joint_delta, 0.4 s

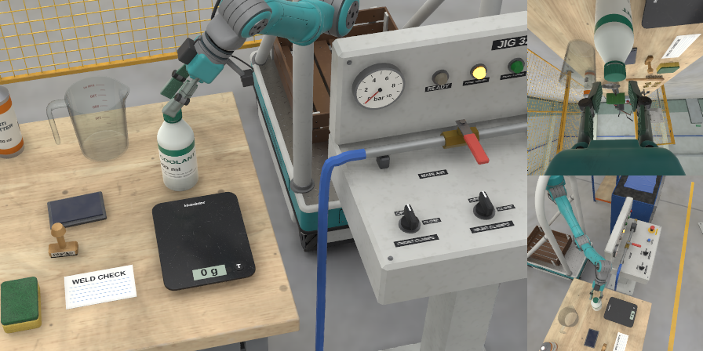R joints 42 63 63 -30 -98 40, 858 -656 1115, -4 -64 -77, 100 -6 0, 44. Camera 2140 -721 2175, -70 13 -71, 21 98 -3

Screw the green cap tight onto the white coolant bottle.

R500499499500501501479
